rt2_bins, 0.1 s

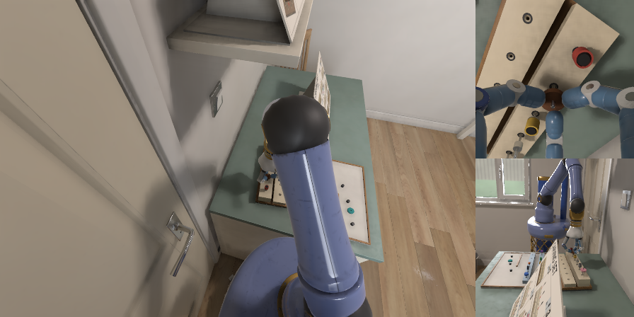R 459 177 81, 0 0 -100, -10 100 0, 18, tips 0 -19 132, 14 8 133, -14 8 133. Base. Camera 11 172 782, 57 17 -80, 28 -96 0

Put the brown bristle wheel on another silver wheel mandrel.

0 128 128 128 128 128 128 249 128 128 128 128 128 128 128 128 128 128 128 128
